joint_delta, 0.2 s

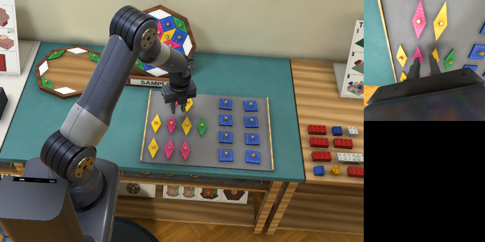R joints 36 52 87 1 41 -57, 442 -272 77, 0 1 -100, 35 -94 -1, 25. Torso joints 530. Base. Camera -560 -291 1296, 61 0 -79, 5 -100 4

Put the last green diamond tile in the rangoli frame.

R555524457496518451500 B500500500
